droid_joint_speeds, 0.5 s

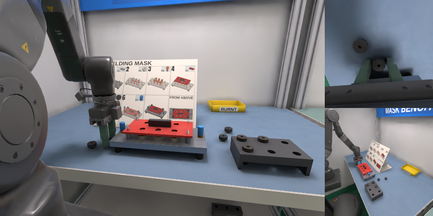R joints -25 40 112 0 28 -70, 416 98 16, 0 0 -100, 100 9 0, 35. Torso joints 477. Base. Camera -9 -212 265, 92 28 -28, 28 -96 -2

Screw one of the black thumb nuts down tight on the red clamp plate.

[0.00, 0.00, 0.00, 0.00, 0.00, 0.00, 1.00, 0.000, 0.000, 0.000, 0.000]
